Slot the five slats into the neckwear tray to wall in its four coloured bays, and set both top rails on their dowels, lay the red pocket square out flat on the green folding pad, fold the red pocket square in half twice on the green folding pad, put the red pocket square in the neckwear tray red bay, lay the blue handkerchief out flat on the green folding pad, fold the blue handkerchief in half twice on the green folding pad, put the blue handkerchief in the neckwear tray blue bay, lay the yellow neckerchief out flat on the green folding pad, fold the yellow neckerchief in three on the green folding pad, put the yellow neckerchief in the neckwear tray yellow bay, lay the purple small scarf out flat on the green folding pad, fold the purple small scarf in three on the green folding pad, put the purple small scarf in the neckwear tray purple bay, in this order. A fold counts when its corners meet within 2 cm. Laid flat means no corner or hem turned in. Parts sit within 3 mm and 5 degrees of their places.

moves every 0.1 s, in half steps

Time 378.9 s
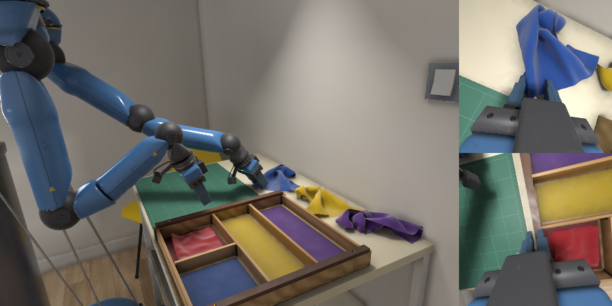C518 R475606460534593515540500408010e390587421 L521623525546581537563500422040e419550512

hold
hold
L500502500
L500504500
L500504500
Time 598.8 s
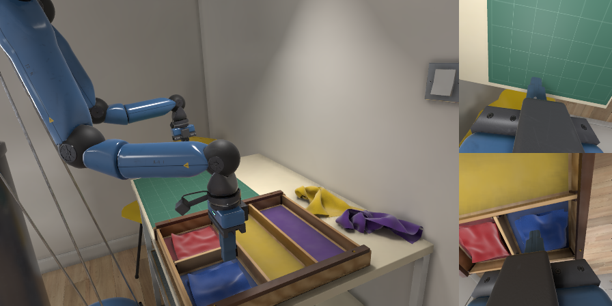C518 R491610396500600500538500408000e414546415 L448606570514598490409509459000e371544535

R507520522
R507522522500502500500
R504522520500504500500
R502520515
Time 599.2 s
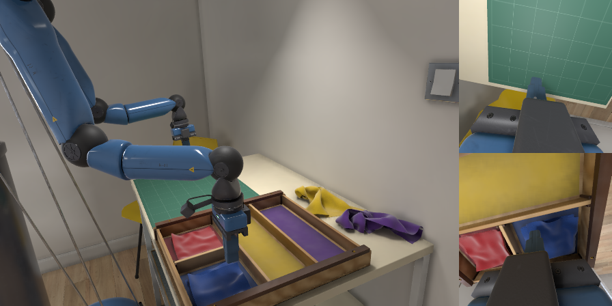C518 R493615401500600500536500407000e415545416 L448606570514598490409509459000e371544535

R502520510
R502520504
R499520501
R499516501
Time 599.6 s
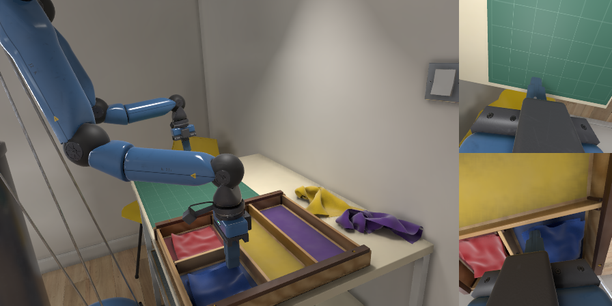C518 R493619402500600500536500407000e416545416 L448606570514598490409509459000e371544535

R499514501
R500510500
R500508500
hold
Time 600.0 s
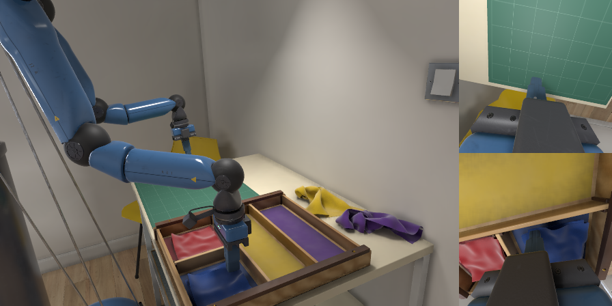C518 R493622402500600500536500407000e416545416 L448606570514598490409509459000e371544535

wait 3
R500500500
R500502500
R500502500
R500502500
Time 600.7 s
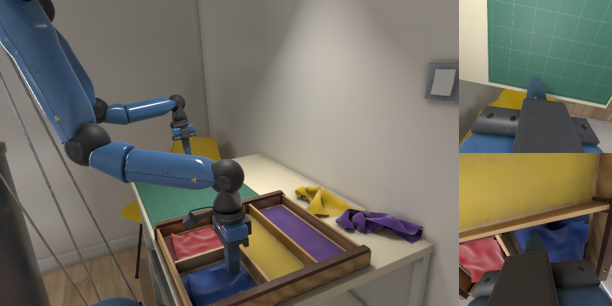C518 R493622402500600500536500407000e417545416 L448606570514598490409509459000e371544535

R500502500
R500502500
R500502500
hold
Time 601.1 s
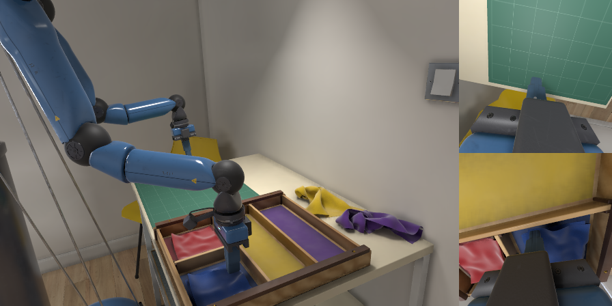C518 R493623402500600500536500407000e417545416 L448606570514598490409509459000e371544535

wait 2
R497502500
R496502502
R496502504500498500500
R495502506500496500500
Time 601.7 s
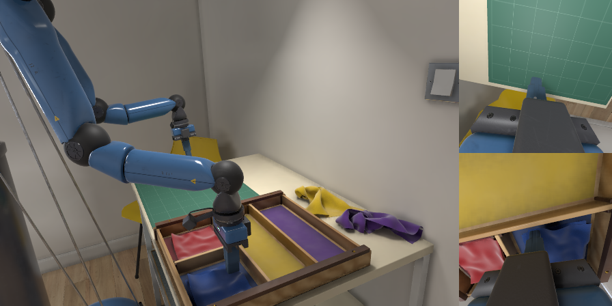C518 R493623402500600500536500407000e416545417 L448606570514598490409509459000e371544535

R493502507500494500500
R493502507500494500500
R493502507500494500500
R493502507501494501500
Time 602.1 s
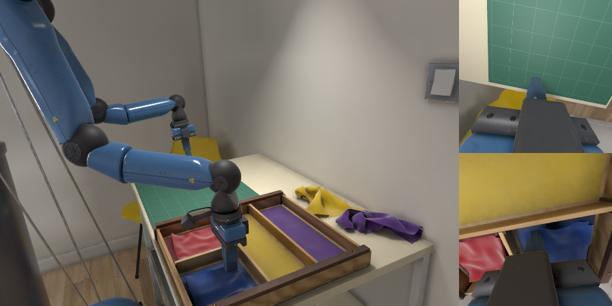C518 R492623404500600499540499408000e415546417 L448606570514598490409509459000e371544535

R495502506501496501500
R496502504500496500500
R496502504
hold
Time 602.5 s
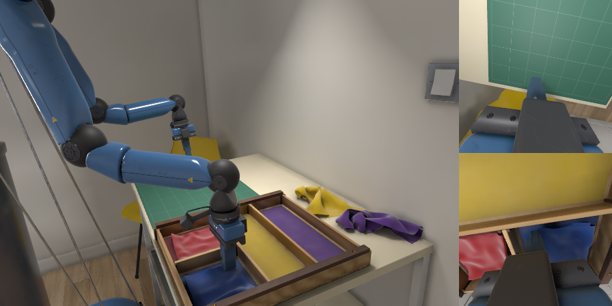C518 R491623405500600500543500410000e414546418 L448606570514598490409509459000e371544535

hold
R499502501
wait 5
R500494500
R499488499
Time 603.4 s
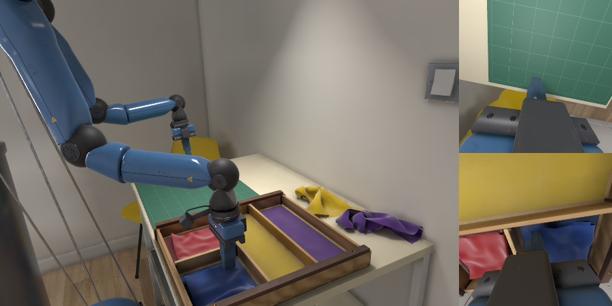C518 R490622405500600500543500410000e414546418 L448606570514598490409509459000e371544535

R499482499
R500476500
R503472500
R506472497
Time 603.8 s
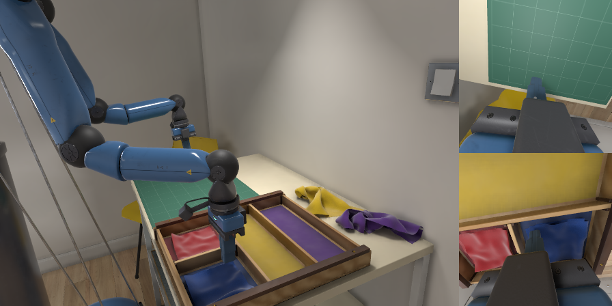C518 R491617405500600500543500410000e413546418 L448606570514598490409509459000e371544535

R511470494
R517470494500502500500
R519472491
R521472489500502500500
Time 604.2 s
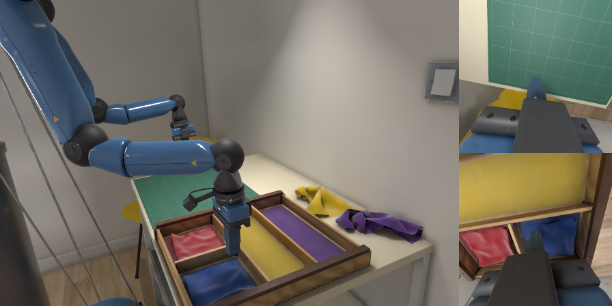C518 R494611403500600500542500409000e415545417 L448606570514598490409509459000e371544535

R519474491
R517478494500502500500
R513482495
R510488495500502500500
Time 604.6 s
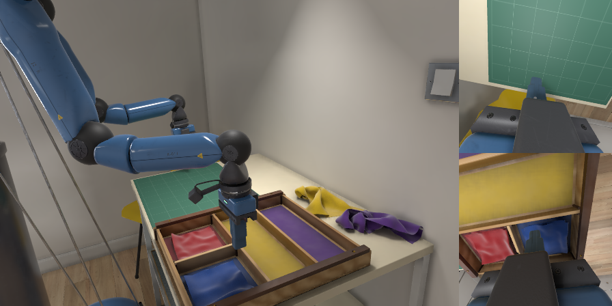C518 R498606402500600500541500409000e419544416 L448606570514598490409509459000e371544535

hold
hold
hold
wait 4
R503484508504500496500 L499494499501500499500
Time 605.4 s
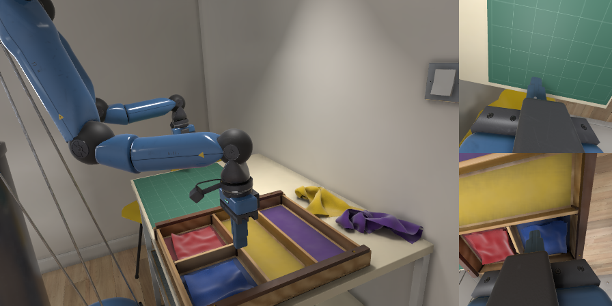C518 R498606402500600500540500408000e420544416 L448606570514598490409509459000e371544535

R508468518505502491500 L496488499501500496500
R513454525506504487500 L494480497504500493500
R514442535508504483500 L496476496507498493500
R519438544508506483500 L494472495507498493500
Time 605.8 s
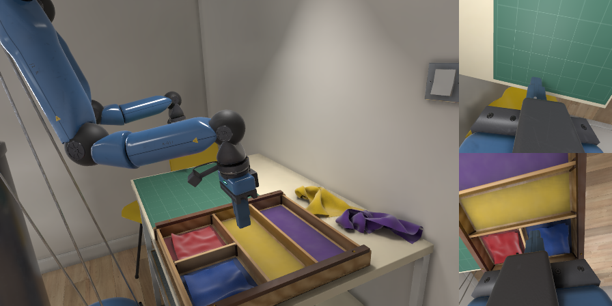C518 R501596407510599504538500408000e416545417 L447602570518598493410514459000e368546533

R524444554506506484500 L493470493505500491500
R527454562506506487500 L494470495507500490500
R529462569506506487500 L494472495508500491500
R529466572504504487500 L494470495507498493500
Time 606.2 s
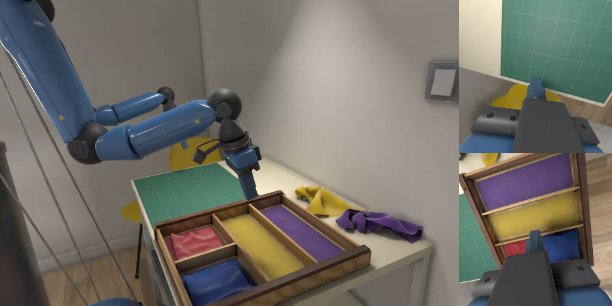C518 R507586421521597508534500406000e416545420 L446596568525597498411522460000e362547529

R528468574502504489500 L494468495507498493500
R529468575505506488500 L493470493507500490500
R529466575505506488540 L493470493507500490500
R529466575504506490540 L493470493508500491500
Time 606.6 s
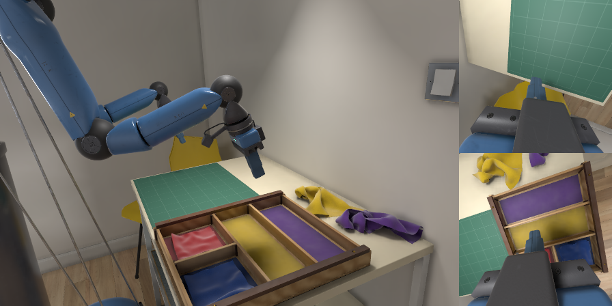C518 R514578439531595509529500404000e419544424 L444588567533594504414532461000e357548526

R529466575504506490540 L494470495508498491500
R529466572505506488540 L494472495505498491500
R529466572505506488540 L494470495505500491500
R530468574502504489536 L493470493507500490500
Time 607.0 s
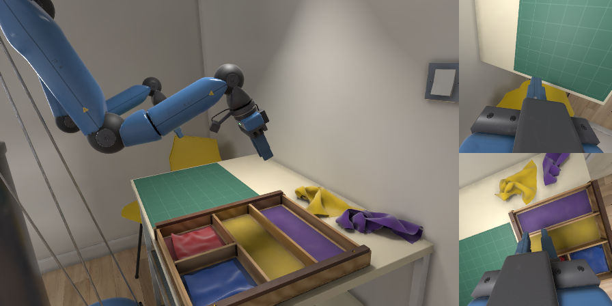C518 R520571454538592510525500403024e424542429 L443582566538592508416538462000e353549523

R530470574502504489500 L493470493508498491500
R532472572504506490500 L493470493508498491500
R535476572502508491500 L494468495507500490500
R539478573502506491500 L493470493507500490500
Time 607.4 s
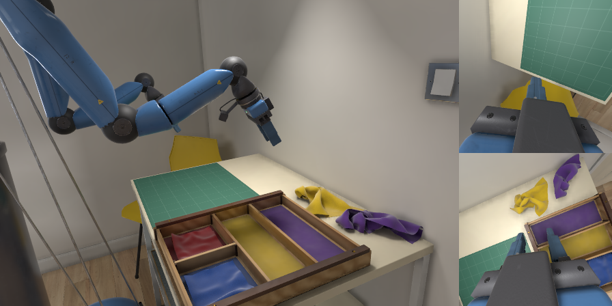C518 R528565472546588509520500402046e430539437 L441574564546588515420548464000e348549521

R540480575502506491500 L494470495508500491500
R540480575502508491500 L494470495507500493500
R539480573501506493500 L494468495505498491500
R539480573501506493500 L493470493507498490500
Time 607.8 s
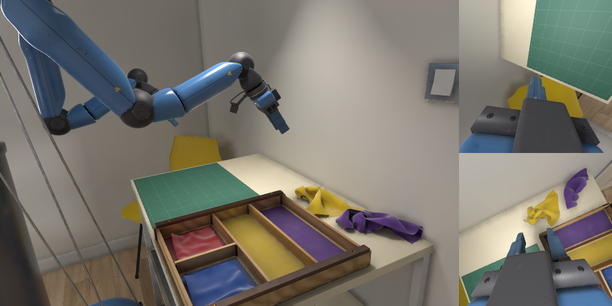C518 R536561486551586508516500401046e438532446 L440568563550584519423554465000e344549519

R537480572502506491500 L493470493508500491500
R533482562502506491500 L494472495507500493500
R528484552501506493500 L494476495504500493500
R522488539 L496482496503498494500
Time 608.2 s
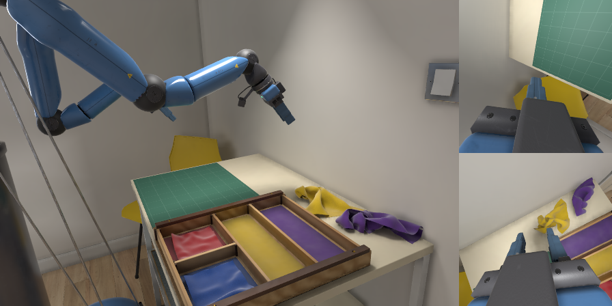C518 R545557502556582506510500401046e444523455 L438562562556580523427561468000e340549517

R515492528500502497500 L499488499503498497500
R508496512 L499494499
R503496503501500499500
hold
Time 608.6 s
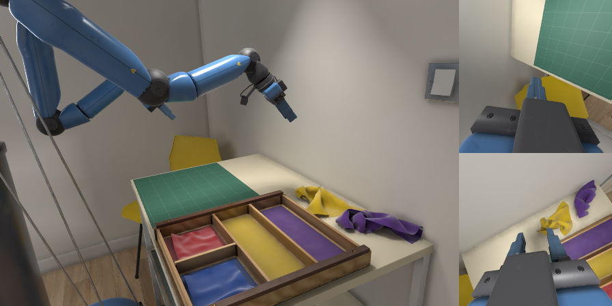C518 R546556504557582506509500400046e446520458 L438561562556579524428561468000e339549517

R499500499
hold
hold
R500502500 L500502500
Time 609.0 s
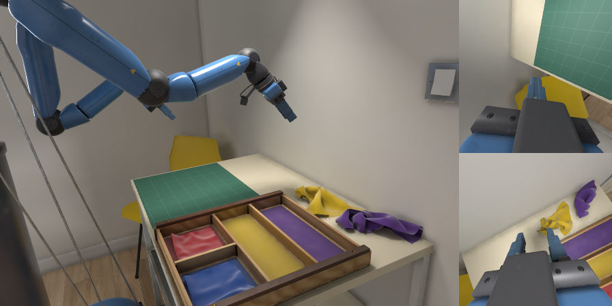C518 R546556504557582506510500400046e446520458 L438561562556579524428561468000e339549517

R500510500e500510500 L500510500e499510499
R500522500e500524500 L500520500e499524499
R500532500e500536500 L500530500e500536500
R500540500e500540500 L500540500e499540499
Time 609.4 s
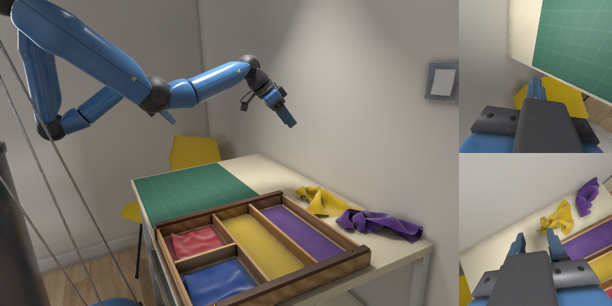C518 R546562504557582506510500400046e446524458 L438567562556579524428561468000e339553517

R500548500e499542499 L500550500e494540497
R500548500e499542499 L500548500e494540497
R499542499e500542500 L500542500e497540497
R499538499e500540500 L500538500e499540499
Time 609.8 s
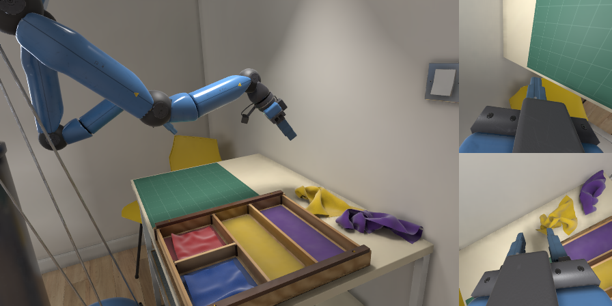C518 R546573504557582506510500400046e446534457 L438577562556579524428561468000e339562516

R500540500e500540500 L500540500e499540499
R500538500e500540500 L500538500e499540499
R500538500e500540500 L500538500e499540499
R500536500e500540500 L500536500e500540500
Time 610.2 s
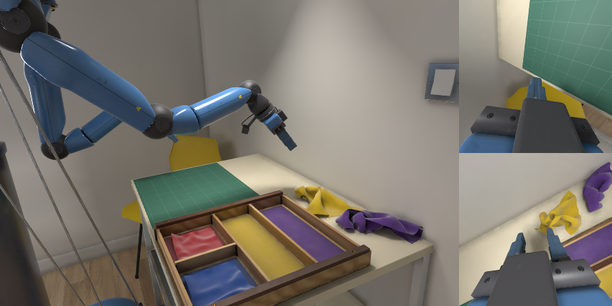C518 R546582504557582506510500400046e446542457 L438586562556579524428561468000e339571516

R500538500e500540500 L500538500e499540499
R500538500e500540500 L500538500e499540499
R499540501e500540500 L497540500e499540499
R499538501e500540500 L497538500e499540499
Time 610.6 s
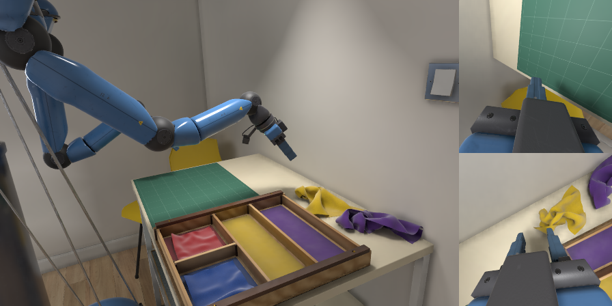C518 R546590504557582506510500400046e446551457 L438595562556579524428561468000e339580516

R500538500e500540500 L500538500e499540499
R500538500e500540500 L500538500e500540500
R500538500e500540500 L500538500e500540500
R500538500e500540500 L500538500e500540500
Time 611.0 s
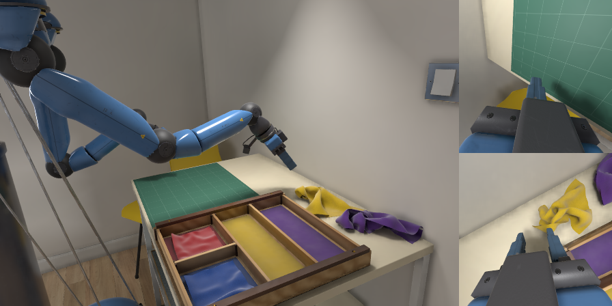C518 R546599504557582506510500400046e446560458 L438604562556579524428561468000e339589516

R500534500e500540500 L500534500e501540501
R499526499e500538500 L500526500e504540501
R499514499 L500514500
R500504500
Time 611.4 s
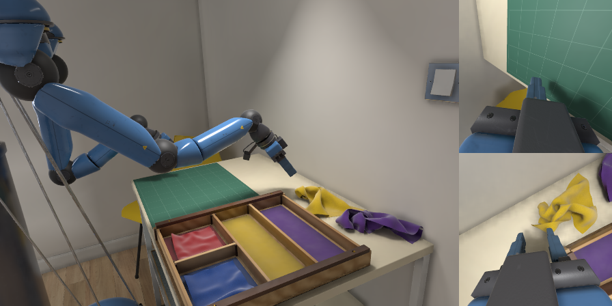C518 R546604504557582506510500400046e446567458 L438608562556579524428561468000e339596517

hold
hold
hold
hold
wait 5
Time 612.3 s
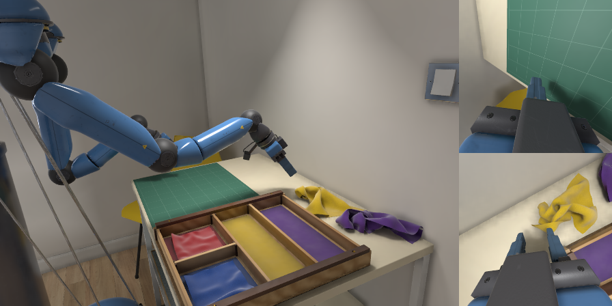C518 R546604504557582506510500400046e446567458 L438608562556579524428561468000e339596516

R506496500500502503500 L504492504501500499500
R510490501500504503500 L510482509
R516484501500506506500 L516470515
R521480500499506507500 L522462517500500497500
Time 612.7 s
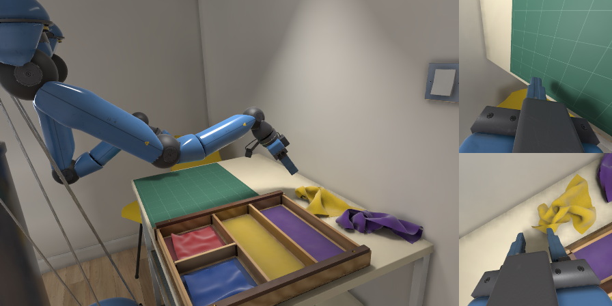C518 R548602504555583504507501400046e449563459 L440605564557578525428562468000e343596518

R526478502498508509500 L524460519
R526478502499508510500 L524460519501502499500
R524476500500508508500 L524458519503502497500
R523478499499508507500 L521458519
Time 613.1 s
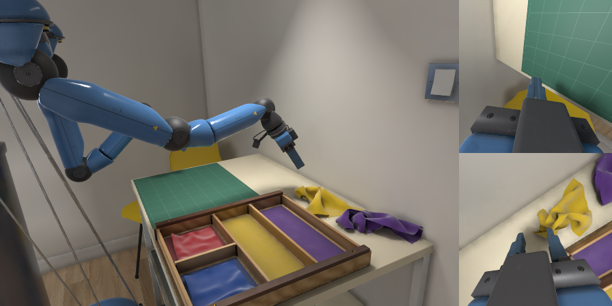C518 R553598505550586501502500400046e457552462 L445597567558577525429564469000e352596523

R518484501499506507500 L515468513501500499500
R510488501 L509482508
R503494500501502501500 L504492504
hold
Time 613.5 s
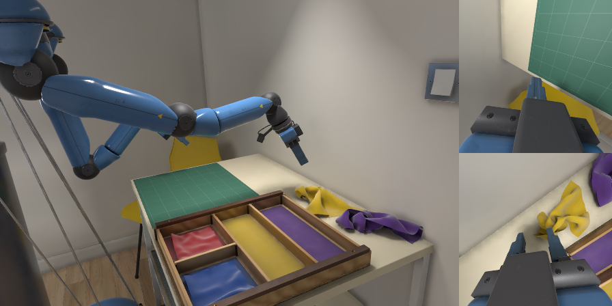C518 R557595505547588499498500400046e461544464 L448591570559576525430564470000e357595526

hold
hold
R500504500e501506501 L500504500e501508501
R500516500e501518501 L500516500e501522501
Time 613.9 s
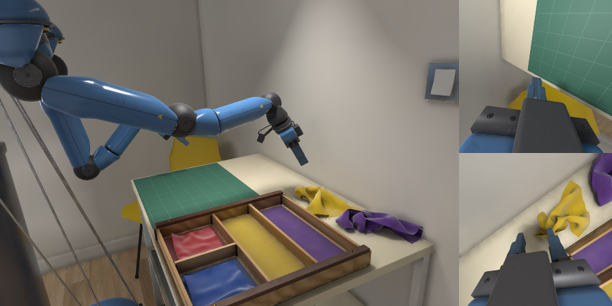C518 R557595504547588499497500400046e461544464 L448591570559576525430564470000e357596526

R500532500e499532501 L500532500e500534500
R500546500e499538501 L500546500e494540497
R500548500e499538501 L500548500e493540496
R500542500e499538501 L500542500e496540499
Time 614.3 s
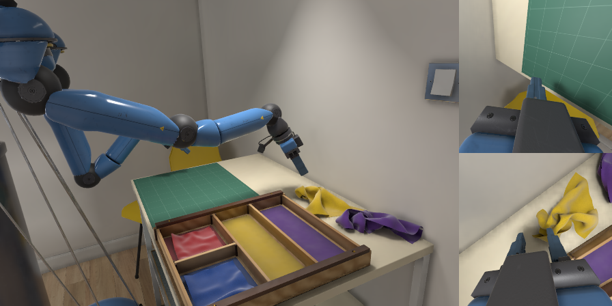C518 R557605505547588499497500400046e461552464 L448602570559577525430564470000e357604525

R500538500e499538501 L500538500e499540499
R500536500e499538501 L500536500e500540500
R500532500e499540501 L500532500e503538503
R499520499e499536501 L500520500e507534504
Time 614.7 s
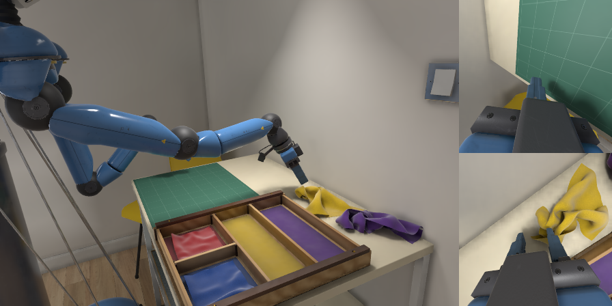C518 R557612505547588499497500400046e461561464 L448609570559576525430564470000e357612525

hold
hold
hold
hold
